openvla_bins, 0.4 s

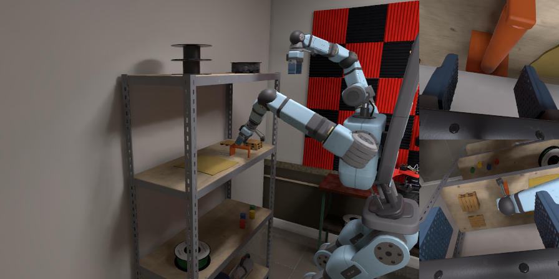R 458 -364 1590, 0 97 23, -55 19 -81, 94. L 191 12 1812, -45 76 46, -52 20 -83, 65. Camera 1621, 0 -97 -23

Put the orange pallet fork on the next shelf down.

128 128 128 128 128 128 255 116 160 138 128 131 128 176
